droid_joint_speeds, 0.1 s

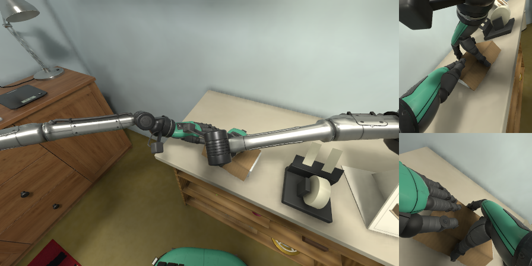R joints 98 27 -108 118 -138 103 -53, 478 -75 34, 14 -9 -99, 83 -54 17, 96, tips 15 -16 121, 23 107 124, 7 107 125, -10 40 66, -22 40 59. L joints 87 54 -98 108 106 -27 -30, 486 40 20, 0 -27 -96, -38 89 -25, 27, tips 56 -104 74, 27 -143 98, 4 -149 107, -17 -140 103, -40 -121 88. Torso joints 208. Base. Camera 174 7 455, 67 6 -74, 8 -100 -1

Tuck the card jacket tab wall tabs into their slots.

[0.18, -0.12, -0.19, 0.01, 0.07, 0.01, 0.17, 0.03, 0.000, 0.017, 0.008, 0.010, 0.003, 0.005, 0.000, 0.000, 0.000, 0.000, 0.000, 0.000, 0.000, 0.000, 0.000, 0.12, 0.10, 0.00, 0.16, -0.05, -0.06, 0.14, 0.75, 0.000, 0.000, 0.000, 0.000, 0.000, 0.000, 0.000, 0.000, 0.000, 0.003, 0.012, 0.022, 0.000, 0.000, 0.000, -0.012, 0.000, 0.000, 0.00]
